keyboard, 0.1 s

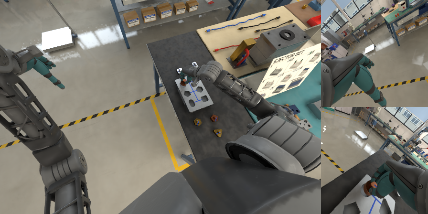R 154 598 376, 0 100 0, -54 0 84, 16, tips 15 32 124, 23 62 125, 6 63 125, -11 43 56. L -408 357 247, 0 100 0, 59 0 -81, 96, tips 15 12 123, 21 -106 124, 4 -106 125, -13 -107 122. Base. Camera 685, 0 95 31, 100 0 0

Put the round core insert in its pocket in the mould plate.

R> f2 s1 x15
